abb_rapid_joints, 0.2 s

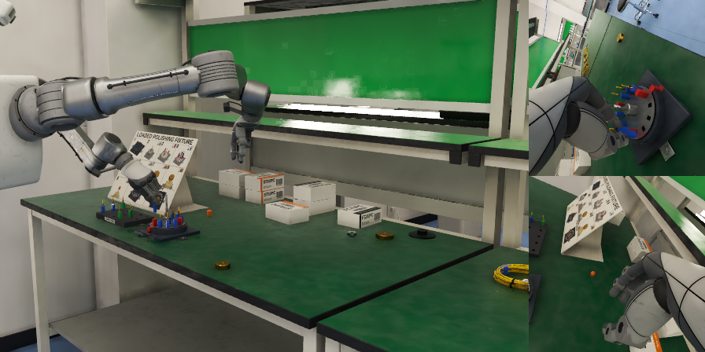R joints 80 85 -81 97 118 -46 -19, 661 -396 242, -5 8 -100, 75 66 2, 40, tips 14 23 134, 26 79 135, 7 79 135, -11 43 71. L joints 88 30 -112 106 4 -14 47, 535 -152 94, 44 -23 -87, 33 94 -8, 0, tips 17 -41 134, 17 -63 135, 7 -48 68, -11 -47 60. Torso joints 674. Base. Camera -944 -1372 515, 86 47 -18, 48 -88 0
T_ROB_R: MoveAbsJ [79.9,84.6,-81.0,97.5,117.8,-46.0,-19.1], vmax, fine, tool0;
T_ROB_R: g_MoveTo 39.8;
T_ROB_R: Set_thumb [14.0,22.7,133.8];
T_ROB_R: Set_index [25.9,78.8,135.4];
T_ROB_R: Set_middle [6.8,78.6,134.9];
T_ROB_R: Set_ring [-10.7,43.4,71.2];
T_ROB_L: MoveAbsJ [88.3,30.2,-111.6,105.9,3.8,-13.7,47.3], vmax, fine, tool0;
T_ROB_L: g_MoveTo 0.0;
T_ROB_L: Set_thumb [17.0,-41.2,133.7];
T_ROB_L: Set_index [17.1,-63.0,134.8];
T_ROB_L: Set_middle [7.3,-48.4,68.3];
T_ROB_L: Set_ring [-10.7,-46.9,60.2];
Set_torso [674.1];
Set_base [0.0,0.0,0.0];

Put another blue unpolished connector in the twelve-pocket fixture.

T_ROB_R: MoveAbsJ [79.9,84.6,-81.1,97.5,117.8,-46.0,-19.0], vmax, fine, tool0;
T_ROB_R: g_MoveTo 40.2;
T_ROB_R: Set_thumb [14.2,22.1,133.3];
T_ROB_R: Set_index [26.0,78.5,135.0];
T_ROB_R: Set_middle [6.8,78.3,134.9];
T_ROB_R: Set_ring [-10.7,43.4,71.0];
T_ROB_L: MoveAbsJ [86.7,27.2,-110.9,103.4,3.8,-14.9,47.0], vmax, fine, tool0;
T_ROB_L: Set_thumb [22.0,-81.1,111.7];
T_ROB_L: Set_index [25.5,-24.9,112.0];
T_ROB_L: Set_middle [7.2,-48.3,68.1];
T_ROB_L: Set_ring [-10.7,-47.0,60.2];
